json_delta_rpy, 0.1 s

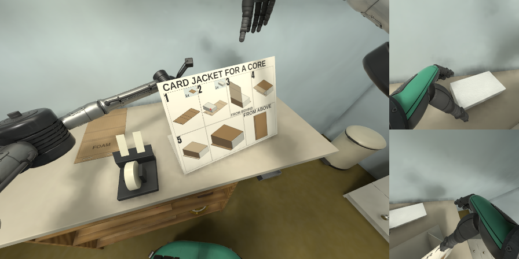R 695 -112 335, 0 0 -100, 93 -37 0, 96, tips 15 -12 123, 21 106 124, 4 106 125, -13 107 122, -28 104 102. L 726 65 78, 26 -58 -77, -90 -44 2, 96, tips 15 12 123, 21 -106 124, 4 -106 125, -13 -107 122, -28 -104 102. Base. Camera 158 7 456, 68 6 -73, 8 -100 -1

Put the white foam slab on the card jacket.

{}
